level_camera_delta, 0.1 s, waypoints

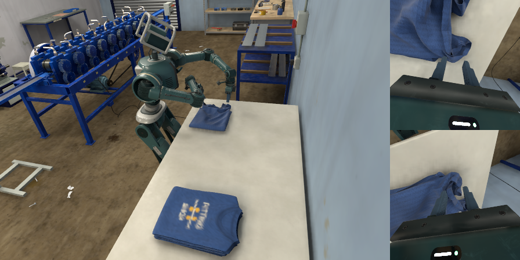R -2 938 1708, 40 90 19, 26 -31 91, 38. L 190 939 1694, -8 100 1, 27 1 96, 38. Base. Camera 1817, -4 58 81, 100 7 0

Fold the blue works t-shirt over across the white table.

R498474493499500500500 L499475495499499500501 B500499500
